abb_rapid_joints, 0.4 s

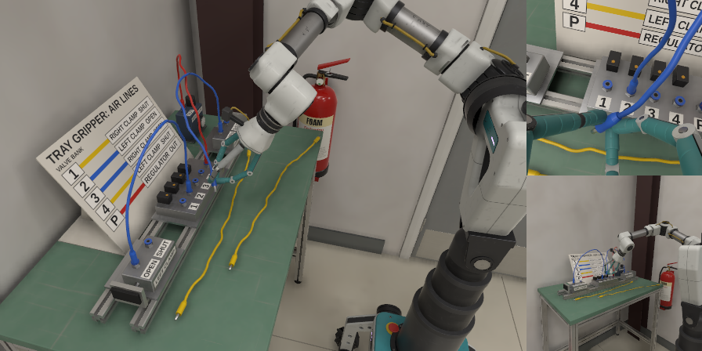R joints 121 18 -113 99 -104 61 13, 638 59 150, 60 10 -79, -17 -95 -25, 7, tips 0 -15 197, -2 4 196, -8 2 198. Torso joints 312. Camera 330 738 740, 21 -76 -62, -96 -27 1
MoveAbsJ [121.0,17.6,-113.2,98.8,-104.4,60.7,12.9], vmax, fine, tool0;
g_MoveTo 6.6;
Set_thumb [0.0,-15.4,197.3];
Set_index [-2.1,4.4,196.5];
Set_middle [-8.4,2.2,198.2];
Set_torso [312.4];

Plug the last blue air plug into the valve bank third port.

MoveAbsJ [122.3,9.0,-125.5,105.6,-134.7,68.9,18.3], vmax, fine, tool0;
g_MoveTo 39.3;
Set_thumb [0.0,11.5,186.3];
Set_index [-31.1,-17.5,176.4];
Set_middle [27.5,-15.8,177.2];
